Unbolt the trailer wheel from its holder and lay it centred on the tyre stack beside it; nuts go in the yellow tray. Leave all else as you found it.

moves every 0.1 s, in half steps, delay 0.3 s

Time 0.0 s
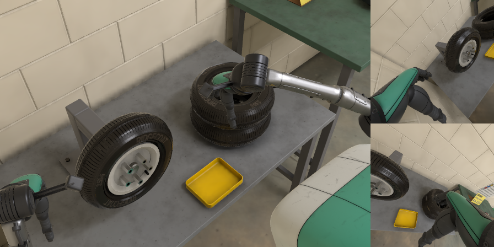C549 R517689431500600500462500593096t515488623i521606624m504606625r487607622l472604602e606671403 L421685356500600501538501407096t515512623i521394624m504394625r487393622l472396602e442706291

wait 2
Ri501500500r500489501l500498501
Ri502500500m501500500r500458494l502476507
Ri502500500m502500500r502437467l506446496
Rm502500500r503450448l507439468
Rr502477457l505462455
Rl501489465
Rl500500486
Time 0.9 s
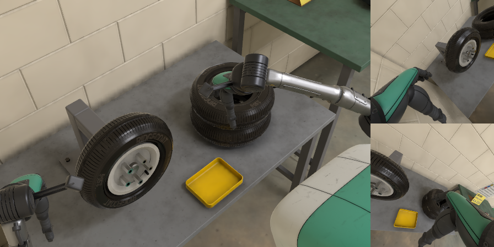C549 R517689431500600500462500593096t515488623i523605624m505606625r488562613l474577609e606671403 L421685356500600501538501407096t515512623i521394624m504394625r487393622l472396602e442706291

Rr500500498l500501494
Rr500500498 Lt500501499i500498499
Rr500500498 Lt500508497i500491496m500495498r500498499
Rr500500498 Lt499515492i500484491m500490494r500492495l499495497
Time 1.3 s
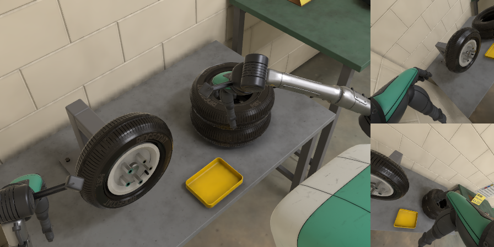C549 R517689431500600500462500593096t515488623i523606624m506606625r490539571l478538563e606671403 L421685356500600501538501407096t515512623i521394624m504394625r487393622l472396602e442706291

Lt500520487i500479485m500481487r500485490l499489492
Rr500500498 Lt499516487i500483488m500482486r500483488l498482484
Rr500501499 Lt499510491i500490490l499487488
Rr500501499 Lt500506494i500495494m500493494r500492494
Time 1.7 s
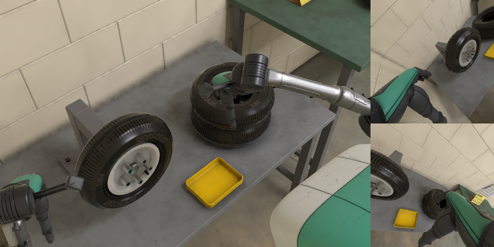C549 R517689431500600500462500593096t515488623i523606624m506606625r490539568l478539560e606671403 L421685356500600501538501407096t515519620i521388622m504389623r487390620l472395602e442706291

Lm500497498r500494495l499496495
Ri500498501 Lt501499500i500501500m500500501r500498499l500499498
R512504488488506500500t500506501i500491501m500494500 L504504502500502496500t501493506i500508507m500507506r500508506l502506507
R527514471466516503500t500511501i500486501m500488500 L510510506500504490500t500488510i500511510m500512510r500512510l502510510e500500496
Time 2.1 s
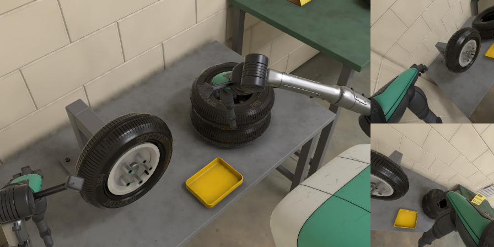C549 R517689431500600500462500593096t515488623i523606624m506606625r490540567l478539560e606671403 L421685356500600501538501407096t514536607i521371608m504371609r487373608l470378587e442706291

R544522451442528504500t500511501i501488500m500488500e520516499 L514516512500508486500i500512509m500513509r500512509l501505505e498498490
R558528432424538502500t500512500i501490500m500488500e540502499 L518518513499510482500t500491506i500506504m500506504r500505504l500504504e497496484
R567524414414542499500t500513500i500489500m500488500e558480498 L523522515499512478500t500497503m500501500r500503502l500502502e497496484
R569516402408544495500t500512500i500488500m500488500e566476494 L525526517499514476500t500496501i500507503m500502500e497496484
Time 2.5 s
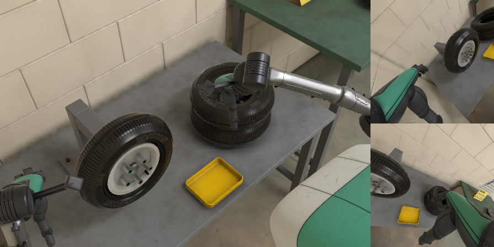C549 R519690428499600490467509594089t515494624i523596626m506600625r490540566l478539560e607672403 L422686357503600501536499407096t515530612i521377613m504376614r487378612l471383592e442707290

R565504396404544487500t500513500i500489500m500488500e560484492 L529530519499514470500t500506496i500502502m500502502e497496482
R561494394401540481500t500511500i500488500m500488500e550504490 L533530521501514466500t500502498i500501501m500502502e497494480
R557484398401536475500t500510500i500494500m500489500e540522491 L535530521501514462500t500496502m500499500e497492478
R553476402401530469500t500507500i500495500m500495500e536534491 L539528519501516460500t500480507i500510503m500504500e495490480
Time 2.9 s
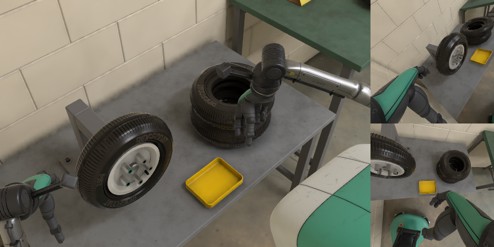C549 R531694410488579441492559580059t515509624i524582626m506585625r490540566l478539560e618670403 L427691360517598499528494404096t515522618i521385618m504383618r487384617l472387596e441706287

R547466406403522463500t500502500m500497500e528536489 L536524513499514460500t500500501i500499500m500501501e493486480
R541460407403516457500t500499500e526536489 L534522507501514458500t500501500i500499500m500500501e495486482
R484504509524496509500t500506499i499496499m500495499r500500499l501500499e494490502 L498500488502500498500t500490502i500504501m500503501 B500500500
Rt501515497i499492498m500492498r500500497l501500497 L498504490t500469505i500515504m500509502
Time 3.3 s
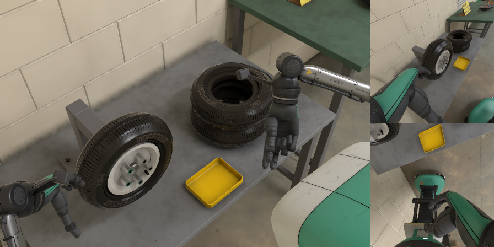C549 R542690389474528408519595524035t515521624i524571626m506571625r490540566l478539560e628674401 L436697366542591494514487402096t515517619i521388620m504385619r487384617l472387596e441704284

R473504529t502519495i499491498m500491497 Lt501465504i499517504m500511502
Rt501515496r500500497l501500497 Lt501475501i500512502
Rr500500497l501500497 Lt501487500i500506501
Rr500500497 Lt500495500
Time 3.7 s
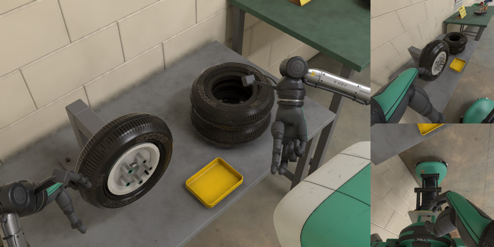C549 R544689387473522406522596517024t515528623i523566625m506567624r490540565l479539559e629674400 L437697366544590494513487402096t515504623i521395622m504389621r487384617l472387596e441704284

Rr500500497l500500498 Le504510512
Rr500500497l500500498 Le507516518
Rl500500498
Rr500501498l500501498
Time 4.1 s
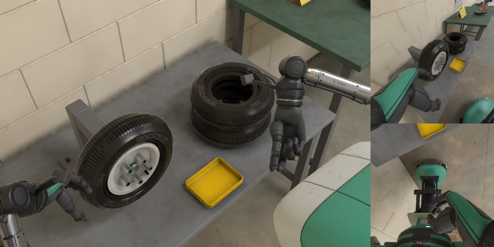C549 R544689386473523406522596517004t516542620i523560623m506561622r490540561l479539555e628674400 L437697366544590494513487402063t516479625i521407625m504397622r487384617l472387596e441704284

Rt499484505i501507502m500506503r500501500l500501500 Lt499540494i500483496m500492499r500505502l500503502 B500500500
Rt499481505i501510502m500509503r500500505l500499505 Lt499519500i500502501m500512503r500522504l500516510
Rl500499505 Lt500517499i500500501m500508503r500517504l499509506
Lt501504500i500502502m500502502r500505502l500504503
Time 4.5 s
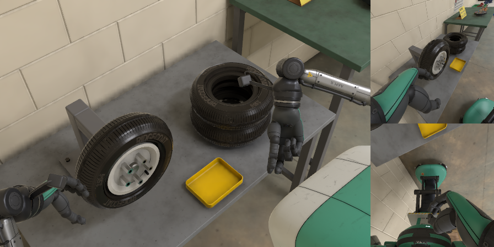C549 R542689385473523406522596518003t516543619i523560623m506561622r490540558l479540553e628674400 L436697364544590495513488402062t516479625i521407625m504397622r487384617l472387596e442706285

Ri500501500r500500502l500500502 Lt500512497i500488498m500489499r500490500l501495497
Rr500500502 Lt500516494i500484494m500484495r500484496l501492495
Rl501500502 Lt500513494i500487494m500488495r500488495
Rr500500502 Lt500508496l500495496
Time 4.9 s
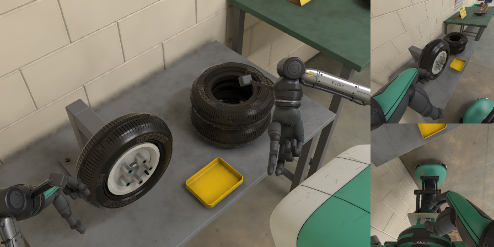C549 R542689385473523406522596518030t515524624i524570625m506570625r490540563l478539557e628674400 L436697364544590495513488402087t515504624i521402625m504402625r487401621l471398603e442706285

Lm500497499l500496497
R498498496492502496500 L502502502r500499500
R492494490474508491500 L506508508502500496500e502502494
R483492485451512484500 L510512512504500494500e502502488
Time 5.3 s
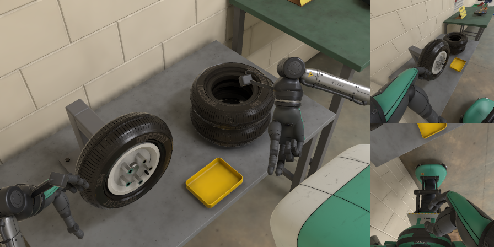C549 R542689385473523406522596518031t515524624i524570625m506570625r490540565l479539559e628674400 L436697365544590495513487402096t515520618i521386619m504386620r487385617l472390599e442706285

R477486479431516476500 L515516516506500492500e502504486
R475480475417514469500 L517520519506500490500e508512494
R475474475409510463500 L519522519508500488500
R477470479407502461500 L521524519510500488500
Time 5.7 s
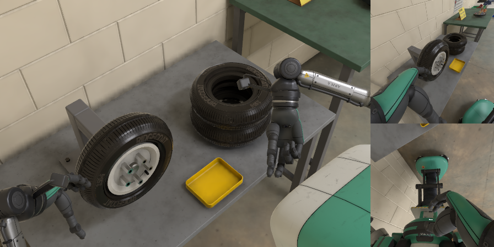C549 R541687383470509405528596500031t515524624i524570625m506570625r490540566l479539560e626677401 L437698366546589496513488402096t515521618i521385619m504385620r487384617l472387596e442706284

R484472487407492461500 L527528523510500486500
R490470496407482463500e472554491 L529528527510498486500
R492472504407472465500e474552487 L531530529509498484500
R494474508407466469500e473554485 L533530529509498482500
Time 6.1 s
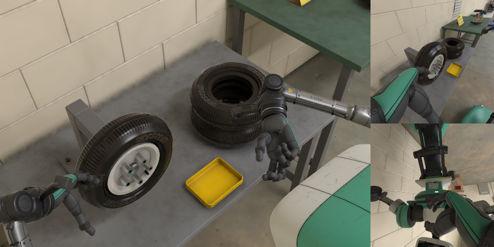C549 R535681379459462417547569445031t515524624i524570625m506570625r490540566l479539560e621686400 L441703370553585500512492401096t515521618i521385619m504385620r487384617l472387596e444710284

R496478514409460475500 L533528527509498482500
R501484520409454481500 L533528525509496482500
R503490528412448487500e477586455 L535528527511496482500
R505498536412444493500e478612429 L537528527511494480500
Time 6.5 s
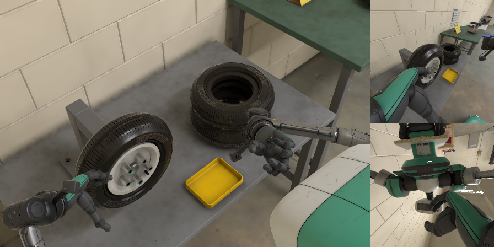C549 R533674381457427447569511429031t515524624i524570625m506570625r490540566l479539560e615696398 L448708376562578506512497401096t515521618i521385619m504385620r487384617l472387596e449717286

R505508542414442501500e477624405 L537526525511494478500
R505518546414442509500e479606405 L537526523509492478500
R506530548414442515500 L537526525509492478500
R502542550415442521500 L539526525511490476500
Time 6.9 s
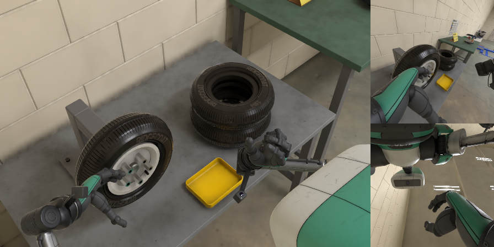C549 R534671388460410483588467464031t515524624i524570625m506570625r490540566l479539560e611713390 L456714382572569513515503401096t515521618i521385619m504385620r487384617l472387596e456724286

R498554550417444527500 L541526525511490474500
R495566546417446531500 L541528525511488472500
R491576540417450537500 L541526523511486470500
R487586534417452541500e492532436 L539526521511484468500
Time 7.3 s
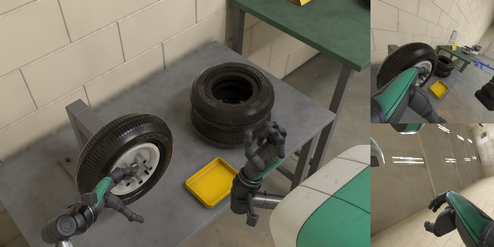C549 R535676399467408523593472522031t515524624i524570625m506570625r490540566l479539560e607729373 L464718387581555521521507403096t515521618i521385619m504385620r487384617l472387596e465731286

R483594527419456547500e492522448 L537522521509482468500
R481600519420460551500e496520450 L533522519509480470500
R476604511420464553500e494520442 L529518515507482472500
R474608503420468557500e496520434 L522518511505484476500e543510481
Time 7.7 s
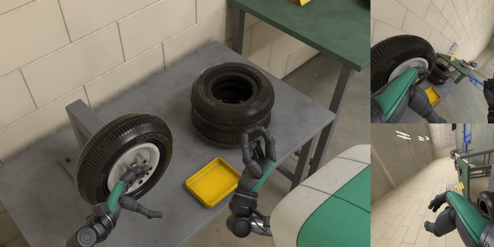C549 R533692409473425560579518558031t515524624i524570625m506570625r490540566l479539560e605737360 L472723392588534533532508406096t515521618i521385619m504385620r487384617l472387596e478738286

R474608493422474561500e496516432 L518514509505484478500e521502471
R474604487426480560500e498514436 L514512506503486480500e513500470
R477592485434486558500e500510444 L510510504501488484500e511500478
R482574487444492550500e501506454 L508508504502490488500e509500484
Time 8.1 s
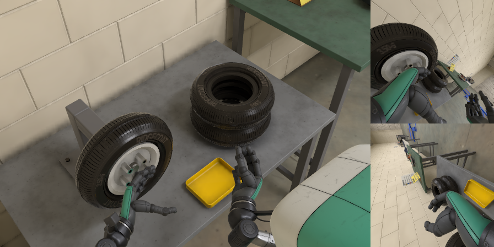C549 R529715413476457587546574549031t515524624i524570625m506570625r490540566l479539560e603741349 L478726396588515545545505411096t515521618i521385619m504385620r487384617l472387596e490742283

R490554490459496537500e503504468 L506506504502492490500e506498486
R494536492473498523500 L504504502
R498516496486498510500 L502502500500498496500
hold
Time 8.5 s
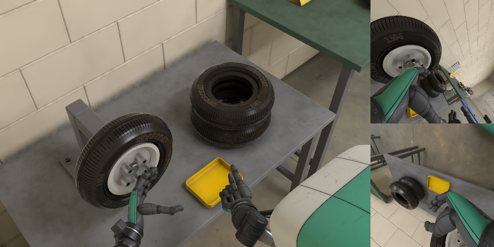C549 R524735411477491597506599511031t515524624i524570625m506570625r490540566l479539560e603743337 L480727398585503553553501415096t515521618i521385619m504385620r487384617l472387596e492742278

R500500502500500500500
hold
hold
B500500502
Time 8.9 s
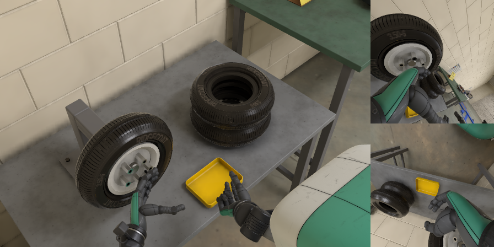C549 R523740410477501597495600498031t515524624i524570625m506570625r490540566l479539560e604743335 L480728398584500555555499416096t515521618i521385619m504385620r487384617l472387596e493742277

B501499511
B503497526
B506494542
B508493555
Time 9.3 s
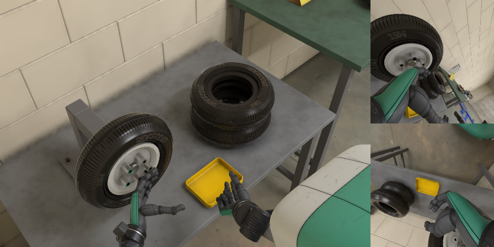C549 R523740410477500597495600498031t515524624i524570625m506570625r490540566l479539560e603743335 L480728397583500555555499417096t515521618i521385619m504385620r487384617l472387596e493742277

B509492565
B509491572
B510491576
B510491576
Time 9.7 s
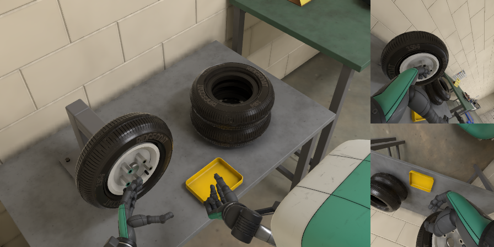C549 R511740408465500593495600498031t515524624i524570625m506570625r490540566l479539560e601743342 L470728390576500565565499424096t515521618i521385619m504385620r487384617l472387596e497742273

B510491572
B508492565
B507494554
B505495540
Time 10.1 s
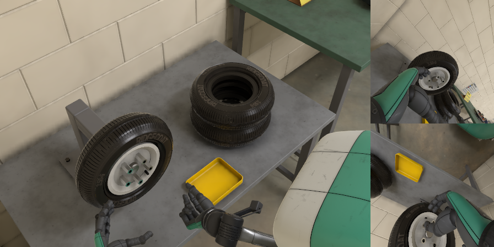C549 R491740400446500584496600497031t515524624i524570625m506570625r490540566l479539560e593743355 L455728374560500580580499440096t515521618i521385619m504385620r487384617l472387596e506742266

B503497524
hold
hold
hold
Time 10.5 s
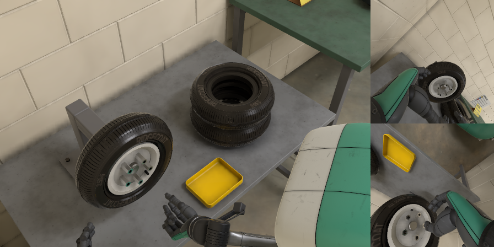C549 R479740393435500576496600496031t515524624i524570625m506570625r490540566l479539560e586743363 L447728362549500587587499451096t515521618i521385619m504385620r487384617l472387596e514742261

hold
hold
R500504500 L500504500
R500516500e500516500 L500516500e496512492
R500532500e498532500 L500532500e492528488
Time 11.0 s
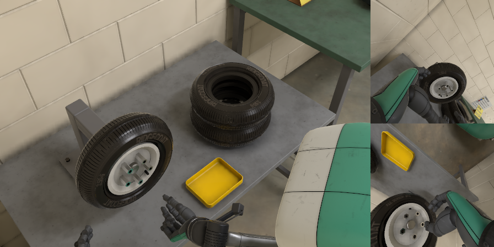C549 R479740393434500575496600496031t515524624i524570625m506570625r490540566l479539560e585743364 L447728361548500588588499452096t515521618i521385619m504385620r487384617l472387596e514742261

R500542500e498546500 L500542500e492540486
R500532500e496542502 L500534500e492536490
R500516500e496526502 L500518500e494522490
L500502500
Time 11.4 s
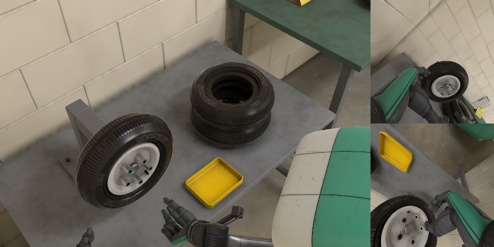C549 R479745393434501575497600496031t515524624i524570625m506570625r490540566l479539560e585746364 L447733362548500588588499452096t515521618i521385619m504385620r487384617l472387596e514744260

R500496500
hold
hold
R498502502 L498500504
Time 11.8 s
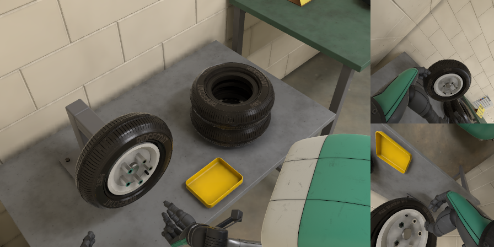C549 R479748393434500575496600496031t515524624i524570625m506570625r490540566l479539560e585752364 L447736362548500588588500452096t515521618i521385619m504385620r487384617l472387596e512749258

R492500510 L483500521
R485498519 L465500539
R475498529 L444500562
R469500535 L430500576
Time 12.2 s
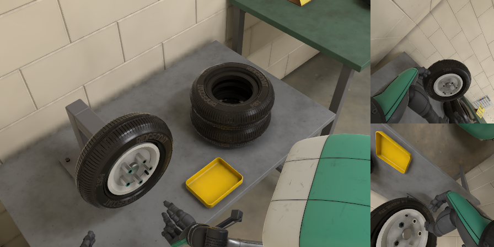C549 R479748393434500575496600496031t515524624i524570625m506570625r490540566l479539560e585752364 L446736362548500588588499452096t515521618i521385619m504385620r487384617l472387596e512749258

R467500539 L423500585
R467500539500500500500 L423500585
R469498537e471494519 L429500580
R473498531e473494519 L438498570e438470564
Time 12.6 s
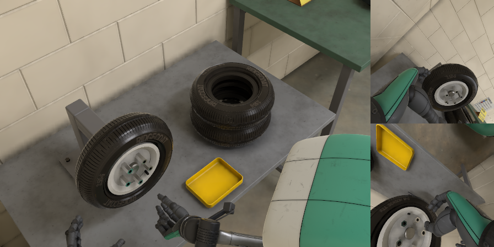C549 R473748399434500575496600496031t515524624i524570625m506570625r490540566l479539560e581751366 L435736375549500587587500451096t515521618i521385619m504385620r487384617l472387596e501749268

R479498523e480494515 L454500554e447470540
R487500516500500500500 L465500535e463476525
R494498508 L481500517e482488515
Le496498504
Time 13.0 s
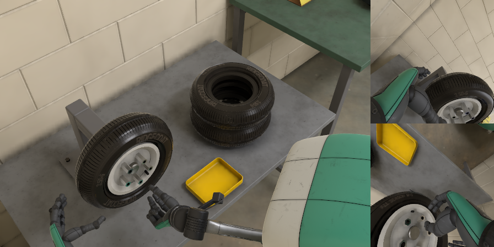C549 R467748406434500575496600496031t515524624i524570625m506570625r490540566l479539560e575750369 L422735391550500587587500450096t515521618i521385619m504385620r487384617l472387596e487744284

hold
hold
hold
R500500500
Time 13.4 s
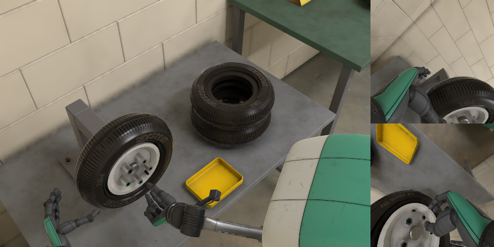C549 R466748408434500576496600496031t515524624i524570625m506570625r490540566l479539560e573750370 L419735395549500587587500451096t515521618i521385619m504385620r487384617l472387596e482741288

hold
L498500498
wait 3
R492502508498500504500
R483502519494500508500
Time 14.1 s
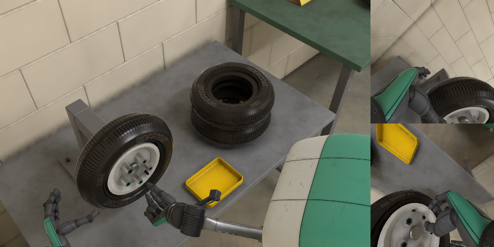C549 R466748408434500576496600496031t515524624i524570625m506570625r490540566l479539560e573750370 L418736395549500587587500451096t515521618i521385619m504385620r487384617l472387596e482741288

R473504529490500510500
R469504533490500510500
R469502533492500508500
R473502529t500503500i500497500m500497500
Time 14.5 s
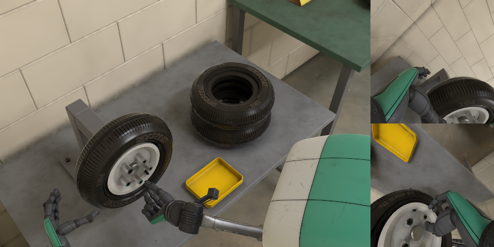C549 R464748410435500576493600494031t515524624i524570625m506570625r490540566l479539560e572750370 L418736395549500587587500451096t515521618i521385619m504385620r487384617l472387596e482741288

R479500523t500505500i500495500m500495500
R487500516t500505500i500495500m500495500
Rt500505500i500495500m500495500
Rt500505500i500495500m500495500e498498510
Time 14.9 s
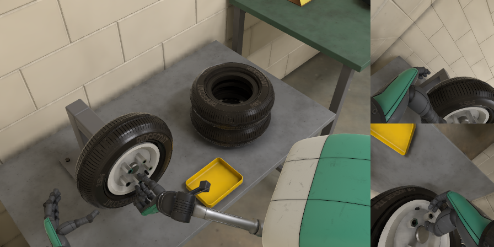C549 R458749417435500576488599490028t515525624i524569625m506568625r490540566l479539560e568748372 L418736395549500587587500451096t515521618i521385619m504385620r487384617l472387596e482741288

R500500500502500498500i500495500m500495500
Rt499500500i500494500m500495500
R500500500t500499500i500494500m500495500
Ri500494500m500495500
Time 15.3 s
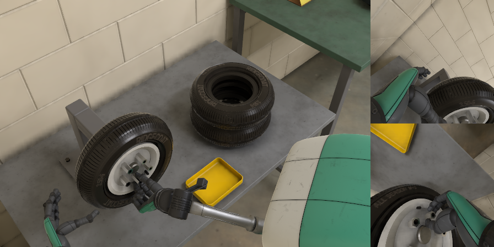C549 R457749418435500576488599490016t515530625i524562626m506562625r490540566l479539560e566747374 L418736395549500587587500451096t515521618i521385619m504385620r487384617l472387596e482741288

Ri500500499m500497500
Rt500508498i499497498m500498498r500501499
R500496500t501514496i499495497m500497497r500500497l500500498
R500496500t501515496i499493498m500495497
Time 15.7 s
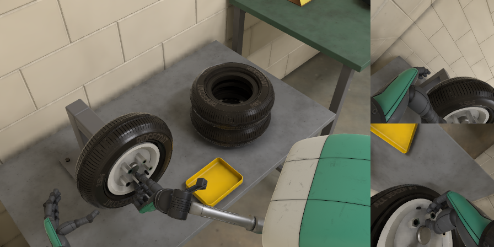C549 R456749418435500576489599490013t515529625i524557626m506557626r490540566l479539560e566747374 L418736395549500587587499451096t515521618i521385619m504385620r487384617l472387596e482741288

Rt501510497m500496498r500500497l501500497
Rm500495498r500500497
Rr500500497l501500497
Rr500500497
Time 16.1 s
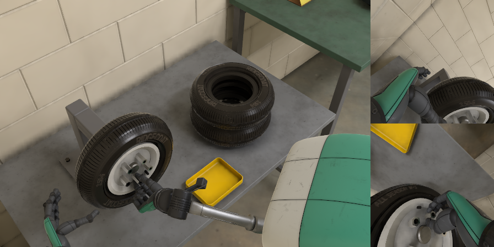C549 R456749418435500576489599490010t515532624i524558625m506557625r490540564l479539558e566747374 L418736395549500587587500451096t515521618i521385619m504385620r487384617l472387596e482741288

R500498498t501516495i497490496m499493496r500500497l500500498
R502496496502500498500t502521492i497488495m499490495l500500498e500498510
R502496494508500492500t502522492i497487495r499501498e497494526
R502498494517500481500t502523492i497486495l500501498
